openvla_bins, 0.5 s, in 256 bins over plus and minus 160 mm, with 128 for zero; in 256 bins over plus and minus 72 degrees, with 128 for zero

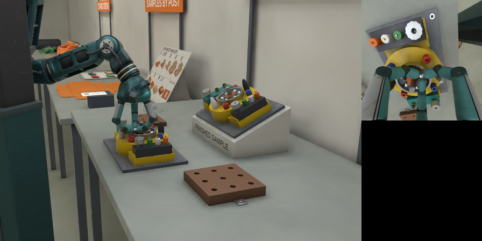R -129 34 1122, 0 96 26, -91 -11 39, 10, tips 0 -14 136, 12 7 136, -11 6 136. Base. Camera 400, 0 -96 -27

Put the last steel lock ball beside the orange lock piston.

128 128 128 128 128 128 23 128 125 129 132 130 130 123 130 130 128 128 128
